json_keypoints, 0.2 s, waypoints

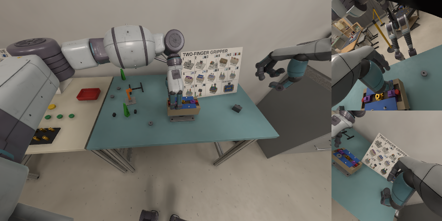R 614 -297 300, 0 0 -100, 90 43 0, 13, tips 24 34 133, 26 82 135, 9 54 93. L 587 52 159, -1 0 -100, 91 42 -1, 38, tips 22 -29 153, 33 -88 155, 9 -87 154. Base. Head 11 51. Camera 202 14 561, 62 12 -77, 18 -98 0
{"right": {"points": [613.5, -296.9, 420.1, 599.0, -304.4, 300.1, 629.2, -290.0, 300.2], "thumb": [24.2, 34.2, 132.8], "index": [25.7, 81.8, 135.1], "middle": [8.9, 54.4, 92.7]}, "left": {"points": [588.2, 51.6, 279.0, 613.3, 63.9, 158.8, 560.4, 39.5, 159.3], "thumb": [21.8, -28.8, 153.1], "index": [33.2, -87.6, 155.2], "middle": [9.1, -87.5, 154.2]}, "base": [0.0, 0.0, 0.000], "head": [0.185, 0.885]}

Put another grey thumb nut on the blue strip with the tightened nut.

{"right": {"points": [613.6, -297.1, 419.8, 598.8, -304.8, 299.7, 629.5, -290.2, 299.8], "thumb": [24.3, 34.2, 132.8], "index": [25.2, 82.4, 135.5], "middle": [8.9, 54.4, 92.8]}, "left": {"points": [579.1, 74.1, 276.0, 601.0, 89.1, 155.3, 552.7, 56.2, 156.6], "thumb": [22.0, -28.5, 153.0], "index": [33.1, -87.6, 155.1], "middle": [8.9, -87.7, 154.0]}}
